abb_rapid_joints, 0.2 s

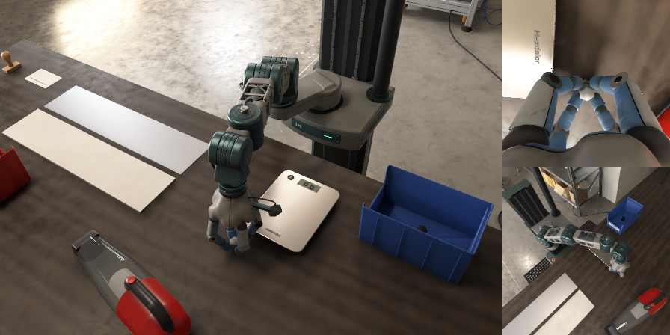R joints 22 -46 52 37 12 83 45, 724 135 32, 13 3 -99, 83 -55 9, 23, tips 0 -21 159, 21 0 159, 0 22 159, -21 0 159. Torso joints 589. Camera 1167 551 883, -55 -44 -71, -57 82 -6
MoveAbsJ [22.4,-46.0,52.5,37.0,12.3,83.0,44.6], vmax, fine, tool0;
g_MoveTo 23.3;
Set_thumb [0.0,-20.7,158.7];
Set_index [21.1,0.0,159.1];
Set_middle [0.0,21.6,159.0];
Set_ring [-21.4,0.0,159.0];
Set_torso [589.4];

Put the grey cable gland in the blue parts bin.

MoveAbsJ [22.5,-46.1,52.6,37.0,12.3,83.0,44.7], vmax, fine, tool0;
g_MoveTo 8.3;
Set_thumb [0.0,-15.7,153.7];
Set_index [10.1,0.0,152.1];
Set_middle [0.0,10.6,152.0];
Set_ring [-10.4,0.0,152.0];
